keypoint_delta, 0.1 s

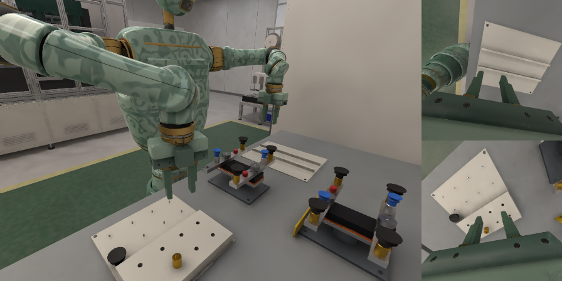R -61 267 367, 1 100 0, 90 -1 44, 41. L 256 243 831, 0 100 0, 73 0 -69, 37. Base. Camera 393, 1 38 92, 100 -2 0

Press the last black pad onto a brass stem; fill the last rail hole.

R463521475499499500499500500 L500500500500500500500500500 B500500500
